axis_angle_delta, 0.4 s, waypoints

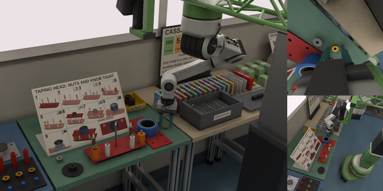R 587 -74 25, 0 0 -100, -61 -79 0, 38. Base. Camera -572 830 931, 74 -49 -46, -54 -84 4

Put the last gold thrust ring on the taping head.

position: 0.1 0.0 -1.0; rotation: -0.54 -0.82 -0.21 0.1; gripper: 0.0
base: 0.0 0.0 0.0
